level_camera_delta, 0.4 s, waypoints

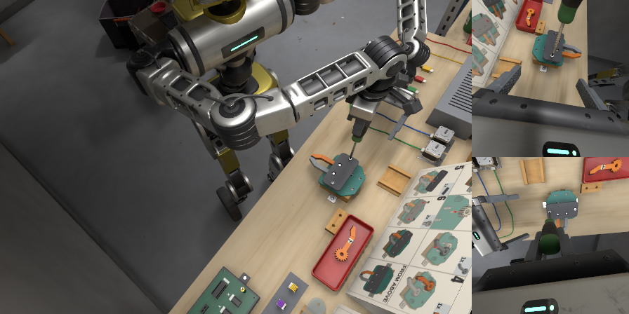R 203 651 435, -1 100 -1, -52 -1 -85, 29. L 263 762 502, -48 65 -59, -77 0 63, 110. Base. Camera 881, -13 86 49, 99 15 0

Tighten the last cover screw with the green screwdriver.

R502504500500610500471 L500501500 B500500500
